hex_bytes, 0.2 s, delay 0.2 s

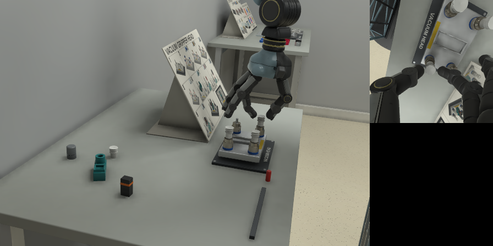R 235 379 1119, -6 100 0, -100 -6 -4, 26, tips 0 -26 175, 30 99 174, 0 23 178, -30 97 175. Base. Camera 488, 2 35 93, 100 -5 0

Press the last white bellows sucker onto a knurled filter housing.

8F79C07BC7FC7F093DC338008008008008497BF8007F38008008577BE800800800
